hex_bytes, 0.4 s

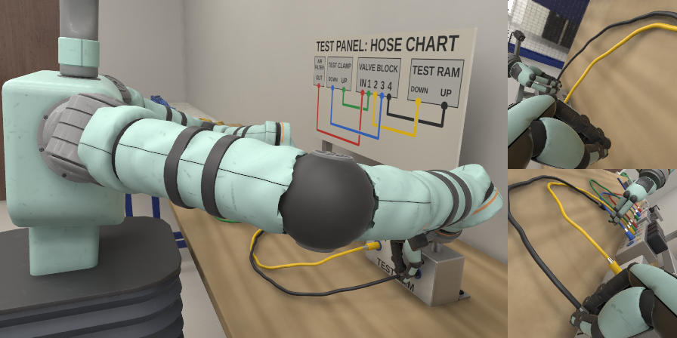R 259 367 626, 8 100 3, -34 0 94, 0, tips 20 34 103, 18 44 106, 5 48 105. L 126 361 845, 31 95 11, -35 0 94, 0, tips 14 -38 103, 20 -41 105, 6 -40 104. Base. Camera 411, 0 27 96, 100 0 0

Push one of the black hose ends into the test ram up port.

7C27F87ED800800800FFF80080080080080080080080080080F8007F18007F9800FFF8008008008008008008008008007FC8037FE
